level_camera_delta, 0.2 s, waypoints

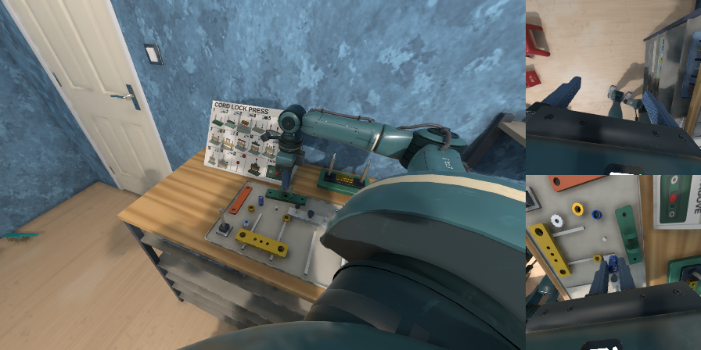R 77 401 483, 0 100 0, 38 0 93, 18. L -448 280 -38, -14 99 11, 62 0 79, 110. Base. Head -42 38. Camera 1356, 0 62 79, 100 0 0

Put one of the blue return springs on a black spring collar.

R541489511500500500482 L500500500 B500500500 E500500
